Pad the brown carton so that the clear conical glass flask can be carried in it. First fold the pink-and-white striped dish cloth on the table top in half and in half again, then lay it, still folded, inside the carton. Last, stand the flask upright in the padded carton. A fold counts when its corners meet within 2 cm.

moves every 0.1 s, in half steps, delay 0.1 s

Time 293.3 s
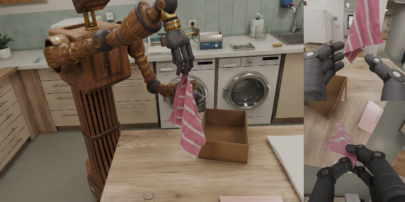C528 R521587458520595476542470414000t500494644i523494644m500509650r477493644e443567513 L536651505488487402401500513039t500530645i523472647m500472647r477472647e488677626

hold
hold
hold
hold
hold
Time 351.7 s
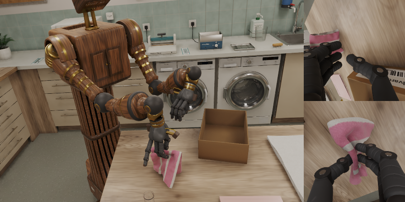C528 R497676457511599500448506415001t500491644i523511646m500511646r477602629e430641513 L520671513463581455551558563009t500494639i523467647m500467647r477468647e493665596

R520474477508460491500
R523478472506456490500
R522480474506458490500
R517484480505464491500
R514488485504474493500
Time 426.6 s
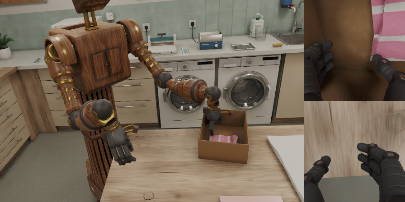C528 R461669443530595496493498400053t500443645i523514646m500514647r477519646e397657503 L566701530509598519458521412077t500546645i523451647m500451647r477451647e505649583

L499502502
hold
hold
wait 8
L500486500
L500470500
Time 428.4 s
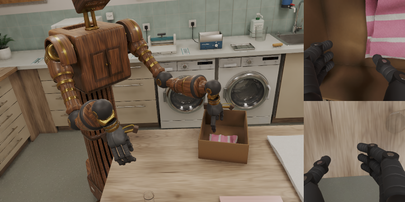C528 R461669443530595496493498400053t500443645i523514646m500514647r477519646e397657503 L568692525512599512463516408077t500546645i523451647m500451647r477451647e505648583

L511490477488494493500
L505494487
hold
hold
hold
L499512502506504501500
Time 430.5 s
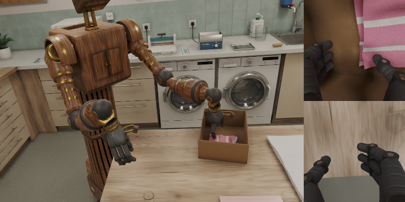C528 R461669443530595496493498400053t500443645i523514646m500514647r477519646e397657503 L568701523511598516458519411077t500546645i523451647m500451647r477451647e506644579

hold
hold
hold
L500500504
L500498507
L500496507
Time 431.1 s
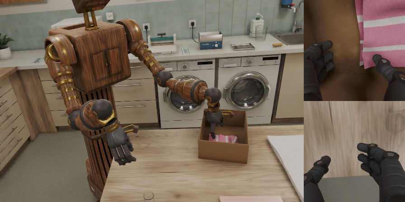C528 R461669443530595496493498400053t500443645i523514646m500514647r477519646e397657503 L567701524511598516458519411077t500546645i523451647m500451647r477451647e505646580

L500490507
L500482504
L499476502
L502470497498500499500
L507466492495498497500
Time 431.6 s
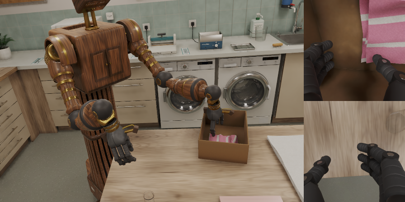C528 R461669443530595496493498400053t500443645i523514646m500514647r477519646e397657503 L567697525511598515458519411077t500546645i523451647m500451647r477451647e505646581

L516464484488492493500
L523464477481488489500
L522470478483490490500
L515480486488494493500
L508490491
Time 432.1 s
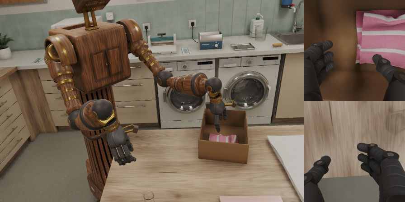C528 R461669443530595496493498400053t500443645i523514646m500514647r477519646e397657503 L572688520518598504466510406077t500546645i523451647m500451647r477451647e507645581

L501498498
hold
hold
L496504507506504501500
L492510514515512506500
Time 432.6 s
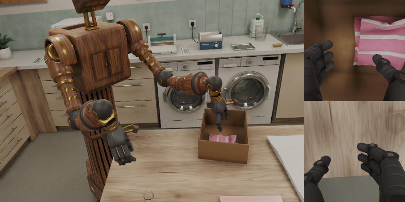C528 R461669443530595496493498400053t500443645i523514646m500514647r477519646e397657503 L573687519519598503466509406077t500546645i523451647m500451647r477451647e507645581

L486516520523520511500
L483520525530524513500
L482520527530524513500
L486518524525520513500
L489516519517514507500
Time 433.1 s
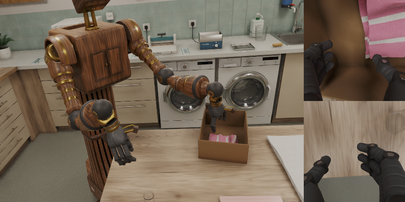C528 R461669443530595496493498400053t500443645i523514646m500514647r477519646e397657503 L569693526511596524447526419077t500546645i523451647m500451647r477451647e507641578

L492516514510508503500
L494518510
L496516507
L496516507
L496512507500500500500
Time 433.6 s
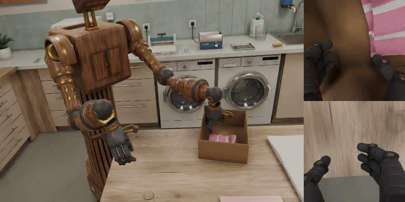C528 R461669443530595496493498400053t500443645i523514646m500514647r477519646e397657503 L567698529510595530442530424077t500546645i523451647m500451647r477451647e506642578

L496510507
L497510505
L498510503
L499508502
hold
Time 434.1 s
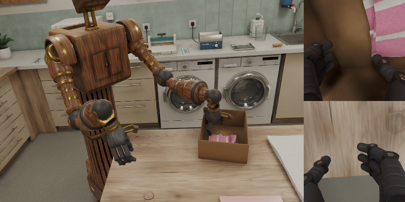C528 R461669443530595496493498400053t500443645i523514646m500514647r477519646e397657503 L566701530510595530442530424077t500546645i523451647m500451647r477451647e506644579

hold
hold
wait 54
L500488500
L500476500
L500468500
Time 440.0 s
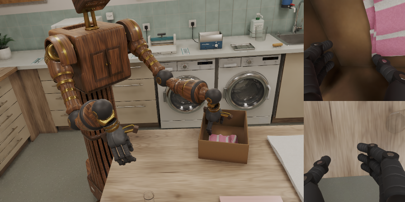C528 R461669443530595496493498400053t500443645i523514646m500514647r477519646e397657503 L566698530509595530442529424077t500546645i523451647m500451647r477451647e506644579

L501464498497498498500
L509470489490490494500
L516476481481484489500
L522476474473478486500
L526476471468474483500
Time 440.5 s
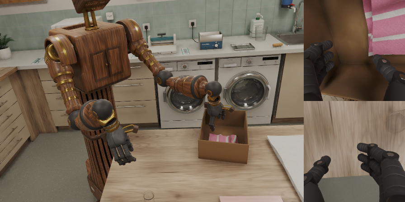C528 R461669443530595496493498400053t500443645i523514646m500514647r477519646e397657503 L570691526514597517454522414077t500546645i523451647m500451647r477451647e506645580

L523478472468476483500
L517482475473478486500
L514486480481484489500
L509492489488490493500
L503496495493496496500
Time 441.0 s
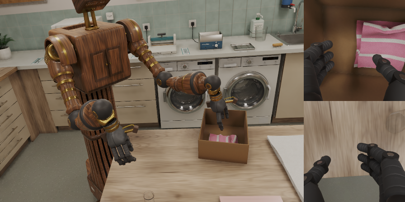C528 R461669443530595496493498400053t500443645i523514646m500514647r477519646e397657503 L575686519524597499472506404077t500546645i523451647m500451647r477451647e506648583

L501498498
hold
hold
L514508499504496493500
L532520498509492484500
L541528497512490479500
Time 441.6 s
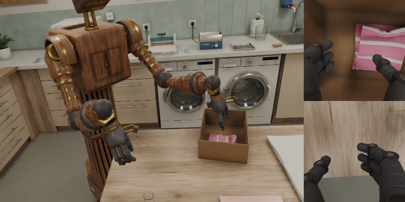C528 R461669443530595495493497400053t500443645i523514646m500514647r477519646e397657503 L577687519528596501474509404077t500546645i523451647m500451647r477451647e506646581

L544530496512490479500
L539526497509492480500
L529520498506494485500
L516518500
L506516501502500497500
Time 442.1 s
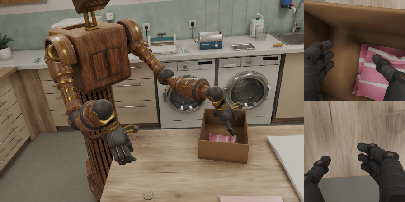C528 R461669443530595496493497400053t500443645i523514646m500514647r477519646e397657503 L588695518542590512484521403077t500546645i523451647m500451647r477451647e508639577

L503516502
L503514499
L502516501
L502516504
L504512505
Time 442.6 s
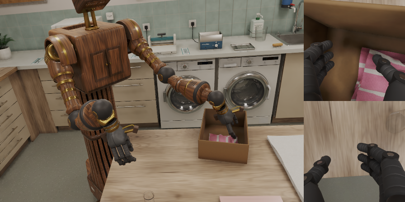C528 R461669443530595496493498400053t500443645i523514646m500514647r477519646e397657503 L588699518543589513484522404077t500546645i523451647m500451647r477451647e508638576

L504506505
L504502505
L506500506
L506500506
L506498506
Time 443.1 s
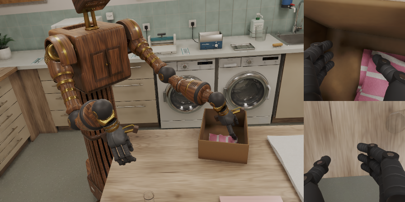C528 R461669443530595496493498400053t500443645i523514646m500514647r477519646e397657503 L590701520543589513484522404077t500546645i523451647m500451647r477451647e510637577

L506498506
L505500508
L502502504
L501504503
hold
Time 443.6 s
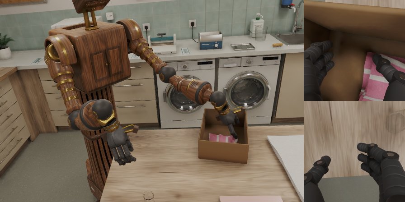C528 R461669443530595496493498400053t500443645i523514646m500514647r477519646e397657503 L591701521543589513484521404077t500546645i523451647m500451647r477451647e510638578

hold
hold
L500486500
L498474499
L496468500499500502500
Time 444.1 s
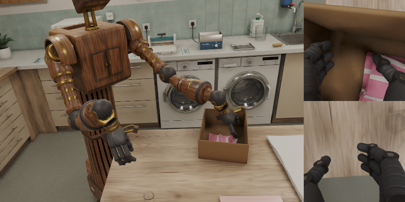C528 R461669443530595496493498400053t500443645i523514646m500514647r477519646e397657503 L591699521543589513484521404077t500546645i523451647m500451647r477451647e510638578

L491466499498500503500
L475464499495504509500
L455468497491508516500
L446470496489510519500
L447470495491510520500
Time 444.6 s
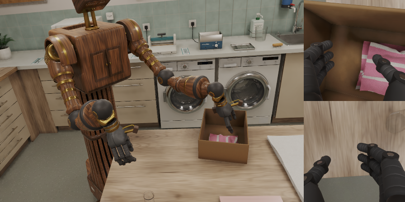C528 R461669443530595496493498400053t500443645i523514646m500514647r477519646e397657503 L584691520536593506478514403077t500546645i523451647m500451647r477451647e508644581

L456476495492508518500
L465482496492506514500
L482492499
hold
hold
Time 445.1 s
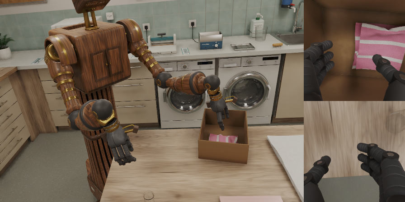C528 R461669443530595496493498400053t500443645i523514646m500514647r477519646e397657503 L575686519525597498472505404077t500546645i523451647m500451647r477451647e505649583

L513510498504496493500
L528522496508494486500
L535530495509492484500
L540534496510490483500
L540532496511490481500
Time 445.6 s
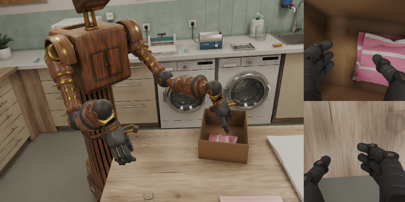C528 R461669443530595496493497400053t500443645i523514646m500514647r477519646e397657503 L581691518534594505478514403077t500546645i523451647m500451647r477451647e506646581

L534530494508492482500
L521522496504496489500
L509516501
L503514502
L502516501
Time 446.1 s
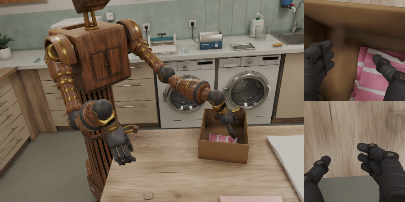C528 R461669443530595496493498400053t500443645i523514646m500514647r477519646e397657503 L588699517543590512484521404077t500546645i523451647m500451647r477451647e508637576

L503514499
L502510501
L502504504
L502502508
L502500508
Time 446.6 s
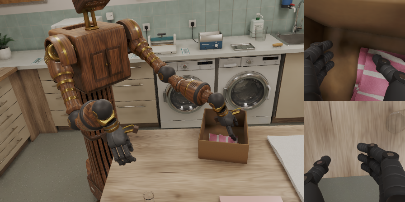C528 R461669443530595496493498400053t500443645i523514646m500514647r477519646e397657503 L589701518543589512484521403077t500546645i523451647m500451647r477451647e509637576

L502498508
L502498508
L503500506
L501500505
L501498505
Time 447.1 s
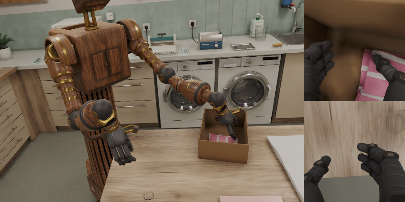C528 R461669443530595496493498400053t500443645i523514646m500514647r477519646e397657503 L590701520543590512484521403077t500546645i523451647m500451647r477451647e509639578

hold
hold
L499500502
hold
hold
L501500503
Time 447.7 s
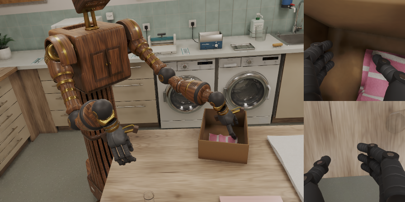C528 R461669443530595496493498400053t500443645i523514646m500514647r477519646e397657503 L590701520543590512484521403077t500546645i523451647m500451647r477451647e509640578

L501500505
L503496506
L503490506
L500480504
L499472502
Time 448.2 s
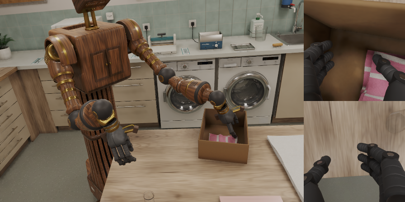C528 R461669443530595496493498400053t500443645i523514646m500514647r477519646e397657503 L590699522543590512484521403077t500546645i523451647m500451647r477451647e509641579

L498468499
L498470499
L500482500
L500494500
hold
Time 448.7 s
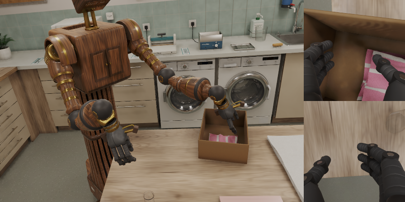C528 R461669443530595496493498400053t500443645i523514646m500514647r477519646e397657503 L590694522543590512484521403077t500546645i523451647m500451647r477451647e509642579

hold
Lt500488500m500508500
Lt500489500
Lt500489500m500508500
Lt500490500m500507500
Lt500491500m500506500
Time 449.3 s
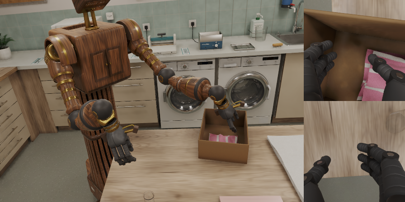C528 R461669443530595496493498400053t500443645i523514646m500514647r477519646e397657503 L590694522543589512484521403057t500534645i523451647m500460647r477451647e509641579

Lt500491500m500506500
Lt500491500m500506500
Lm500505500
Lm500505500
Lm500505500
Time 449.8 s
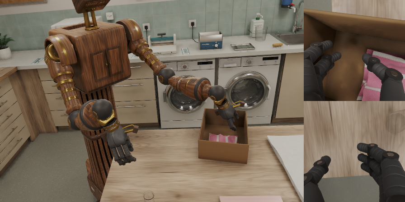C528 R461669443530595496493498400053t500443645i523514646m500514647r477519646e397657503 L590694522543589512484521403038t500524645i523451647m500468647r477451647e509641579

Lm500505500
Lm500505500
L497498501m500505500
L484496495499502506500m500505500
L468496491497504517500m500505500
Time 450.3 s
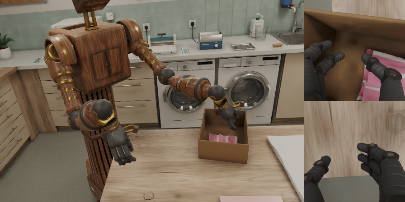C528 R461669443530595496493498400053t500443645i523514646m500514647r477519646e397657503 L589694522542590512484521403031t500523645i523451647m500474647r477451647e509642579

L457496486495506525500m500504500
L449494484493508528500
L445492484492510530500
L445496484493508531500
L447502487496506530500
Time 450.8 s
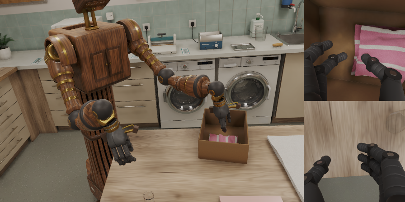C528 R461669443530595496493498400053t500443645i523514646m500514647r477519646e397657503 L576692517520598504473510404027t500523645i523451647m500478647r477451647e508642579

L451508489499506530500
L455514494500504528500
L460518497501502526500
L468520500501502522500
L477516500501502514500
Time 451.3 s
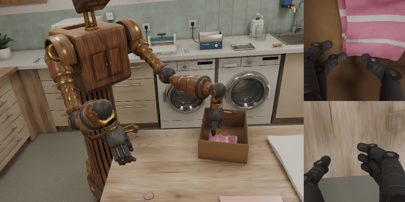C528 R461669443530595496493498400053t500443645i523514646m500514647r477519646e397657503 L562697515492600504468501405026t500523645i523451647m500479647r477451647e510638578

L486516501502502508500
L494516503
L498516503
L500516504
L500514504
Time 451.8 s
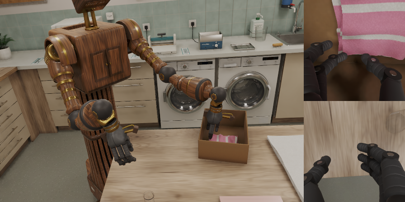C528 R461669443530595496493498400053t500443645i523514646m500514647r477519646e397657503 L560701516489599505467501406026t500523645i523451647m500479647r477451647e510638577

L498514503
L499508502
hold
hold
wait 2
L500502500503500499500
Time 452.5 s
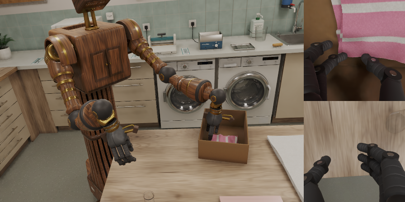C528 R461669443530595496493498400053t500443645i523514646m500514647r477519646e397657503 L560703516489599505467501406026t500523645i523451647m500479647r477451647e510638578

hold
hold
hold
Lm500504500
hold
Lm500504500
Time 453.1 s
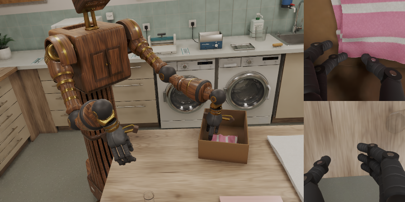C528 R461669443530595496493498400053t500443645i523514646m500514647r477519646e397657503 L560704516489599506467502406025t500523645i523451647m500480647r477451647e510637577

Lm500505500
hold
hold
Lm500501500
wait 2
L498498499508500495500
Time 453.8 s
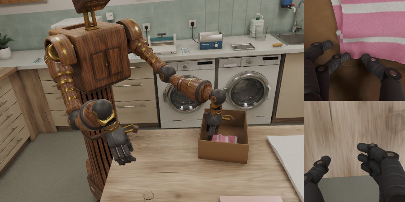C528 R461669443530595496493498400053t500443645i523514646m500514647r477519646e397657503 L560704516489599506467502406020t500523645i523451647m500485647r477451647e510637577

L498494499514502492500
L499490497516504493500
L501486498513502494500
L501478498
L503472499
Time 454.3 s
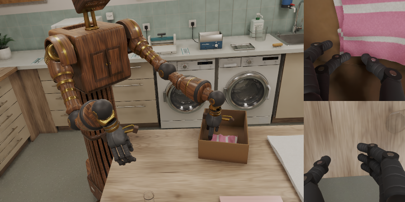C528 R461669443530595496493498400053t500443645i523514646m500514647r477519646e397657503 L560701515495598517466514407020t500523645i523451647m500485647r477451647e510631572

L510468503498500496500
L519466504492500490500
L531470507485498482500
L544472512481496477500
L547476514479496473500
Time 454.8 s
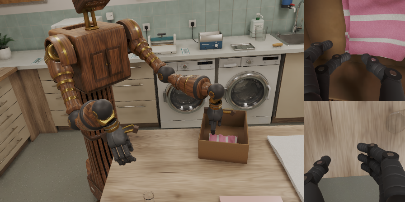C528 R461669443530595496493498400053t500443645i523514646m500514647r477519646e397657503 L566693516505600508468509406020t500523645i523451647m500485647r477451647e508641578

L546476513479496473500
L533482510483496481500
L522488506489498487500
L512496503
hold
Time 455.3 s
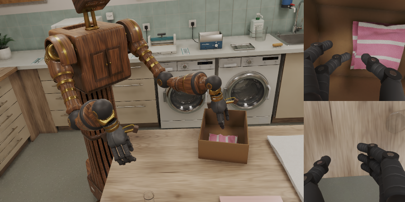C528 R461669443530595496493498400053t500443645i523514646m500514647r477519646e397657503 L576688519523597494472500404020t500523645i523451647m500485647r477451647e506649585

hold
hold
R502496492498508499500t500520500i500518500m500519500r500516500 L498476496
R507492481498514496500i500521500m500520500 L495450492
R510486471497520494500m500518500 L494432490
